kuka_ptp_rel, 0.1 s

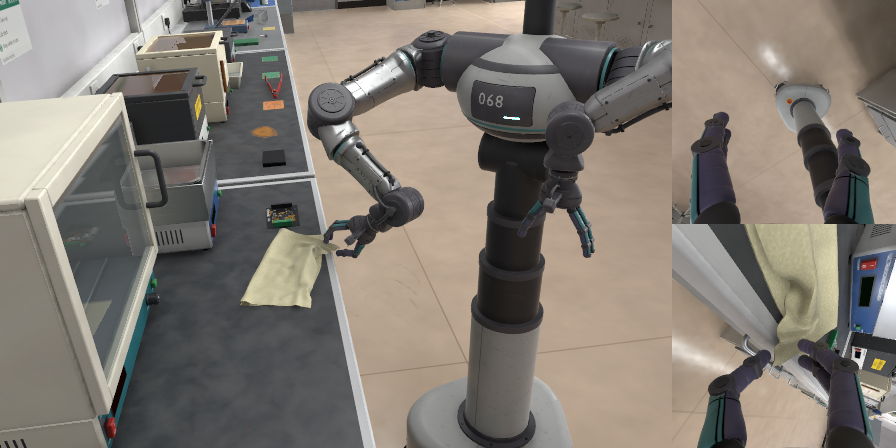R joints 78 28 57 104 -126 -107 167, 296 -233 11, 16 -77 -61, 13 -60 79, 22, tips 0 -17 96, 8 17 97, -8 16 97. L joints 131 41 38 130 102 55 -19, 261 161 127, 0 0 -100, 0 -100 0, 83, tips 0 50 96, 8 -49 97, -8 -49 97. Torso joints 347. Camera 1039 396 569, -68 -57 -47, -62 78 -6

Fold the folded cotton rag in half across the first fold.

R: GRIP(11.6)
R: SET_thumb({thumb_x 0.0, thumb_y 1.5, thumb_z 0.0})
R: SET_index({index_x 0.0, index_y -1.5, index_z 0.0})
R: SET_middle({middle_x 0.0, middle_y -1.5, middle_z 0.0})
